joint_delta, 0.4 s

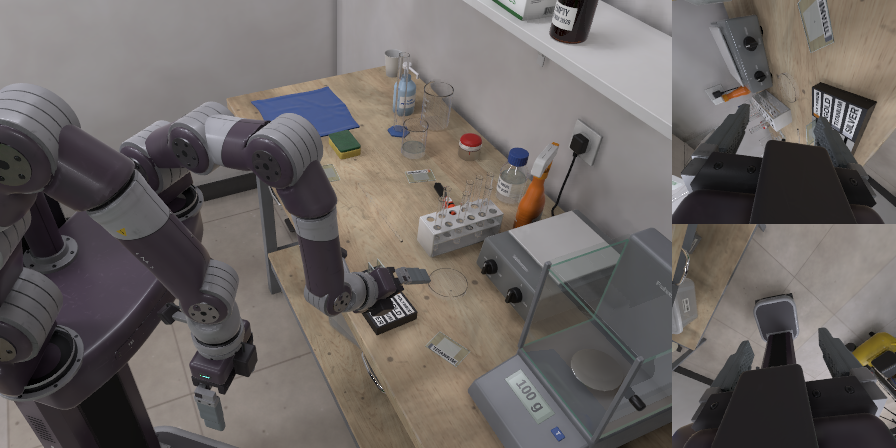R joints -15 6 21 125 0 28 15, 330 -119 217, 0 0 -100, 0 -100 0, 94. L joints -15 56 9 107 77 -55 -126, 516 251 118, 47 70 -54, -64 -15 -75, 94. Torso joints 855. Base. Camera 636 -547 1004, -23 71 -67, 95 31 0

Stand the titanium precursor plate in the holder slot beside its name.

R500500500500500500500500 L504516459406663560609500 B500500500
